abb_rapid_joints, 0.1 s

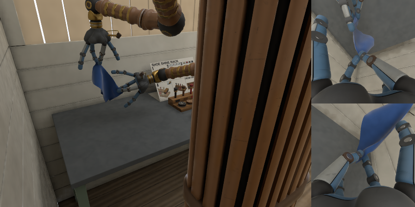R joints 30 28 -62 57 111 -52 -13, 732 58 201, 25 94 -24, 97 -25 1, 0, tips 0 -11 182, 115 0 177, 0 7 183, -116 0 177. L joints -53 58 78 95 -56 -99 -17, 728 159 380, 8 1 -100, -95 -29 -7, 1, tips 0 -5 177, 120 0 176, 0 -25 176, -116 0 177. Torso joints 643. Base. Camera -368 453 640, 78 -46 -42, -51 -86 -1
T_ROB_R: MoveAbsJ [30.2,27.7,-61.9,56.8,111.0,-52.4,-12.6], vmax, fine, tool0;
T_ROB_R: g_MoveTo 0.0;
T_ROB_R: Set_thumb [0.0,-11.4,182.3];
T_ROB_R: Set_index [115.1,-0.2,177.4];
T_ROB_R: Set_middle [-0.2,7.3,182.6];
T_ROB_R: Set_ring [-115.8,0.1,177.3];
T_ROB_L: MoveAbsJ [-53.0,58.4,77.6,94.7,-56.2,-99.0,-17.4], vmax, fine, tool0;
T_ROB_L: g_MoveTo 0.8;
T_ROB_L: Set_thumb [0.0,-4.7,176.8];
T_ROB_L: Set_index [120.2,-0.1,175.7];
T_ROB_L: Set_middle [0.3,-25.1,176.5];
T_ROB_L: Set_ring [-115.7,-0.3,177.0];
Set_torso [642.7];
Set_base [0.0,0.0,0.0];

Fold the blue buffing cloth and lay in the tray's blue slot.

T_ROB_R: MoveAbsJ [30.3,30.3,-63.6,56.3,109.1,-55.4,-10.5], vmax, fine, tool0;
T_ROB_R: Set_thumb [0.0,6.2,172.5];
T_ROB_R: Set_index [114.9,-0.2,177.5];
T_ROB_R: Set_middle [-0.2,-13.3,171.9];
T_ROB_R: Set_ring [-115.7,0.1,177.4];
T_ROB_L: MoveAbsJ [-53.2,57.9,78.2,95.1,-55.9,-98.8,-17.0], vmax, fine, tool0;
T_ROB_L: g_MoveTo 0.0;
T_ROB_L: Set_thumb [0.0,-7.7,174.5];
T_ROB_L: Set_index [120.3,-0.1,175.7];
T_ROB_L: Set_middle [-0.4,-17.5,172.9];
T_ROB_L: Set_ring [-116.5,-0.3,177.1];
Set_base [0.2,0.0,0.0];
